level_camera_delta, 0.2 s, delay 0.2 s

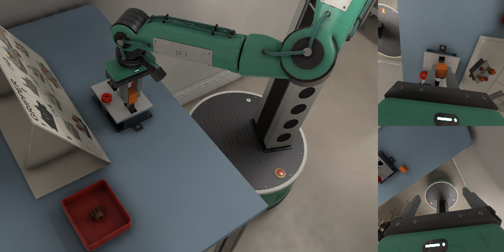R -63 671 1048, 0 100 0, -25 0 97, 110. L -55 790 696, 0 100 -1, -81 0 -59, 25. Base. Camera 889, 9 79 61, 99 -12 0

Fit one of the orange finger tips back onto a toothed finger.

R500500500 L500512500500500500475 B500500500
